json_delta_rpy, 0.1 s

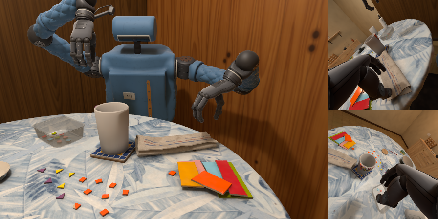R 561 -100 1043, -18 0 -98, 98 0 -18, 32, tips 17 22 123, 26 71 124, 6 71 125, -15 71 121. L 618 316 863, 3 -9 -100, -30 95 -9, 52, tips 17 -13 123, 27 -81 124, 6 -81 124, -16 -81 121. Camera 1354 215 1140, -94 -6 -33, -6 100 0

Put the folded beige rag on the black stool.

{"right": {"grip": 0.33}, "left": {"position": {"x": -0.2, "y": 0.2, "z": -8.7}}}
